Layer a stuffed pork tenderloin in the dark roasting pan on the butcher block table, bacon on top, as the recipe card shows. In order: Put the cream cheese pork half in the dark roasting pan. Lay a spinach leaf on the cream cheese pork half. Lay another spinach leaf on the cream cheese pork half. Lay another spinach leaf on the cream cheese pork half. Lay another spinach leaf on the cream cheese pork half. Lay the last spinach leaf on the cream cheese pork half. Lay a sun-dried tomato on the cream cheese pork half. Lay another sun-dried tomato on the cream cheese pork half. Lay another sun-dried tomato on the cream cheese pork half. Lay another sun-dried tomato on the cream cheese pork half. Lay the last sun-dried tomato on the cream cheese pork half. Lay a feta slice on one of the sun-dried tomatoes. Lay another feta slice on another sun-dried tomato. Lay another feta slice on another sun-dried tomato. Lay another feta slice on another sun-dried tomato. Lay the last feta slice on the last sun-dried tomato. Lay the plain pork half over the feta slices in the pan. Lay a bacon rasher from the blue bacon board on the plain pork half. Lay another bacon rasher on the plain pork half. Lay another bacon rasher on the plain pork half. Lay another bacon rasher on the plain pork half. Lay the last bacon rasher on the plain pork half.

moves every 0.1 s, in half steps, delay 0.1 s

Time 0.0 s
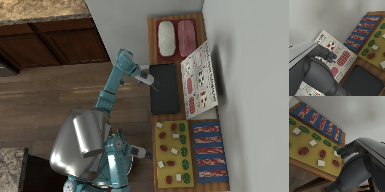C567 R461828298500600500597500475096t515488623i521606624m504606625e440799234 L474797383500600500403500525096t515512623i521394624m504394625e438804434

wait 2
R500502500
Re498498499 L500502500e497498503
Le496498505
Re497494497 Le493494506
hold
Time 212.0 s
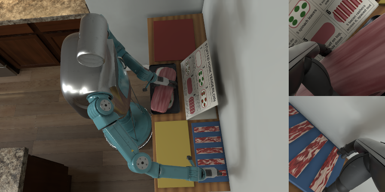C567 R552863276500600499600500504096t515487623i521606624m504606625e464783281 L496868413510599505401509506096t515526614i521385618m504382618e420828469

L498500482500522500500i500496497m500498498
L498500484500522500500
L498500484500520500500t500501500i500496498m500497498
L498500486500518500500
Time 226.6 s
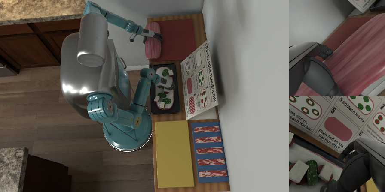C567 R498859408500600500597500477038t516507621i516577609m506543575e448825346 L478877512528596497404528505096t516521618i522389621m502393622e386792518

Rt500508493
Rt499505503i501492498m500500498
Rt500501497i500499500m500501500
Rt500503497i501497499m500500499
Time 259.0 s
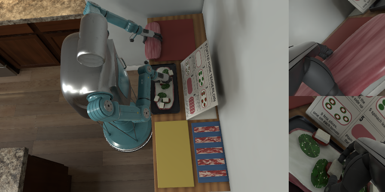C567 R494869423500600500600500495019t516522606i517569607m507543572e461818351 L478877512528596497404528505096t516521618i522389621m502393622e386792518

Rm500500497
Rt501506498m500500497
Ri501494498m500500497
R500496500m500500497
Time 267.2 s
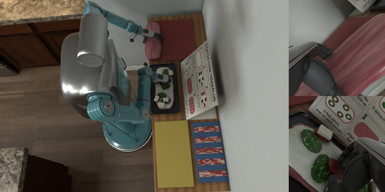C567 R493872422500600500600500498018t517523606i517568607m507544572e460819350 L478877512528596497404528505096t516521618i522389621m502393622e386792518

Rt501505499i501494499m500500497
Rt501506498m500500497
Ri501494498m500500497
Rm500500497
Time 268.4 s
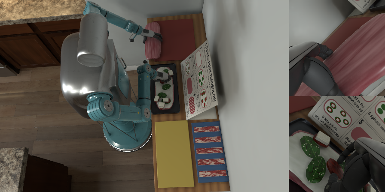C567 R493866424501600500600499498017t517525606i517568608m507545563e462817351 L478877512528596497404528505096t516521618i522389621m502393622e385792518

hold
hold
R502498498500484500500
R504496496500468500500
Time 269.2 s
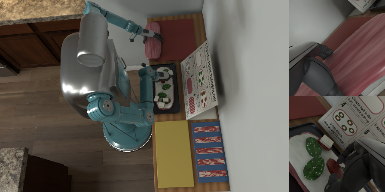C567 R494864424500600500596500527017t517525606i517568608m507545563e468815342 L478877512528596497404528505096t516521618i522389621m502393622e386792518

R504498492500460500500
R506500492500460500500
R504500492500462500500
R504500494502462500500
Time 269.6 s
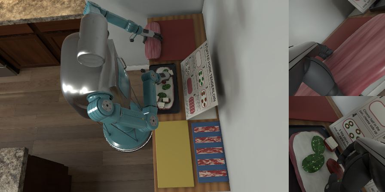C567 R495864422500600500584500554017t517525606i517568608m507545563e473811334 L478877512528596497404528505096t516521618i522389621m502393622e385792518

R504500494502462502500
R504500492500462502500
R504500492500460500500
R506500492500460500500e528466480
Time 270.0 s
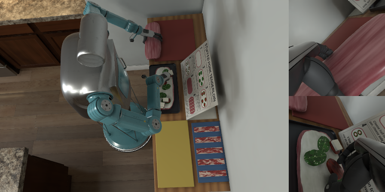C567 R496864421500600500566500575017t517525606i517568608m507545563e478806329 L478877512528596497404528505096t516521618i522389621m502393622e385792518

R506500494500462500500e530462486
R506500494500462500500
R504500494500462502500
R504500492500462502500
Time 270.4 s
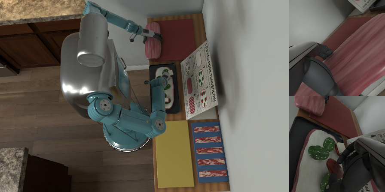C567 R497864420501600500541500591015t517525606i517566607m507545563e484798327 L478877512528596497404528505096t516521618i522389621m502393622e386792518

R504502492500460500500t500504499i500495499
R504502492500460500500t500504499i500497500
R504500494500462502500t500502501i500499502m500499512
R504500494500462502500t500503501i500498502
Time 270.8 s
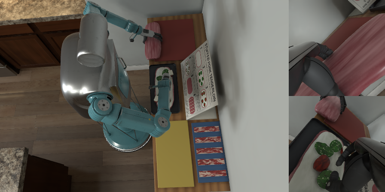C567 R498865418501600500517500599007t517530605i518560605m507545563e488792327 L478877512528596497404528505096t516521618i522389621m502393622e386792518

R504500494500460500500t500503501i500497502
R504500492500460500500t500504501i500496501
R504502492500462500500t500504500i500495500
R504506494500466500500i501495500
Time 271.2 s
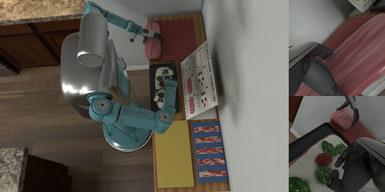C567 R499865417500600500485500599001t517534607i518556608m507544574e491786330 L478877512528596497404528505096t516521618i522389621m502393622e385792518

R502514496502478502500t501503500i501495500
R500520498t500503500
R498516498500498500500t500503500
R500506498t500504500
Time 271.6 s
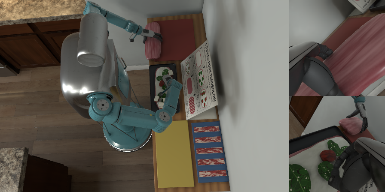C567 R499868416499600501472499596000t518538607i519551608m507544574e489790332 L478877512528596497404528505096t516521618i522389621m502393622e385792518

Rt500505500
Rt500501499i500498499
R500502500t501503497i501496497m500500498
R500508500t501505496i501494496m500500497
R500514500i501494496m500500497
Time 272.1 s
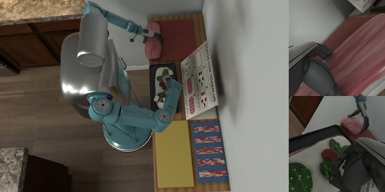C567 R499869416500600500472500596000t518540606i520551608m507544573e489790332 L478877512528596497404528505096t516521618i522389621m502393622e386792518

R500516500m500500497
R500512498m500500497
R502506494m500500497
R506502490i501493496m500500497
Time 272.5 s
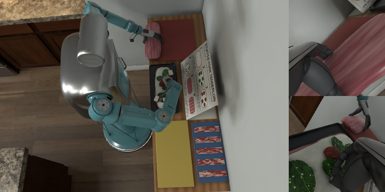C567 R500871416500600500472500596000t517540606i520551608m507544569e488792333 L478877512528596497404528505096t516521618i522389621m502393622e385792518

R508500488m500500497
R506500488m500500497
R504496492m500500497
R502490498m500500497e508486498
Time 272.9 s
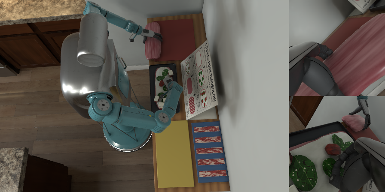C567 R501871413500600500472500596000t517540606i519550607m507544566e488792331 L478877512528596497404528505096t516521618i522389621m502393622e386792518

R500480500m500501498e510480496
R500474500t501506497
R498482498
hold
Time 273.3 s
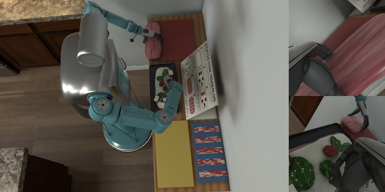C567 R501867413500600500472500596000t517540606i519550607m507545563e490788330 L478877512528596497404528505096t516521618i522389621m502393622e386792518

Ri501496497
hold
R500500500500502500500
R492498506500510500500t500500499i499503499m500499502
R486494512500518500500t499490500i498514501m499500506
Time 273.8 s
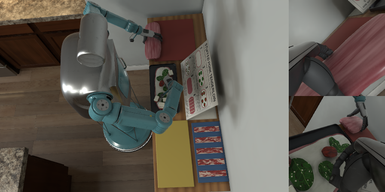C567 R501867414500600500474500596000t517540606i520550607m507545563e490788330 L478877512528596497404528505096t516521618i522389621m502393622e386792518

R480494518500526500500t498481502i497523501m499499510
R476494520500528500500t499482502
R472492522500530500500t500488501i499512499
R472492520500530500500t500494499i499505499m500500502
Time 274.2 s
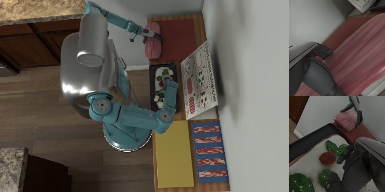C567 R496866417500600500492500600021t516522607i517572608m506544573e491785330 L478877512528596497404528505096t516521618i522389621m502393622e386792518

R474494520500528500500
R478494518500528500500
R488496512500532500500
R496498504500536500500
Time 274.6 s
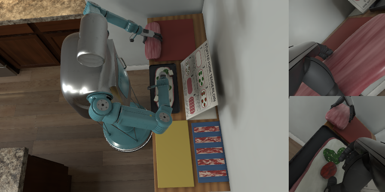C567 R492865421500600500510500600026t516518606i516576607m506544574e489790330 L478877512528596497404528505096t516521618i522389621m502393622e386792518

R500500500500550500500
R500500500500564500500
R500500500502570498500e458556507
R500500500502570498500
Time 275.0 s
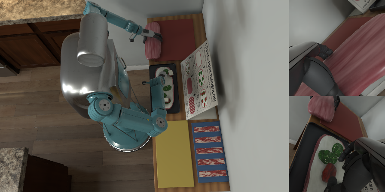C567 R491864422499600500550501587026t516518606i516576607m506544574e480803329 L478877512528596497404528505096t516521618i522389621m502393622e386792518

R500500500500572498500
R498500500498572500500
R498500500498572500500
R498500500500570500500e465530553
